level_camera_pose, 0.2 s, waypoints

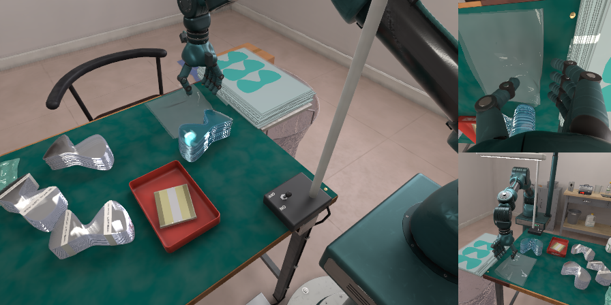R -95 494 761, -5 100 -4, 84 6 54, 51, tips 0 -36 145, 35 33 147, 12 33 147, -12 34 147, -35 32 147. Camera 559, 0 72 70, 100 1 0
R476624440495600496584506554051t500500500i500500500m500500500r500500500l500500500

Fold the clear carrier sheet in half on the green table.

R477629440497600498584504554039t500505500i500496500m500494500r500492500l500495500
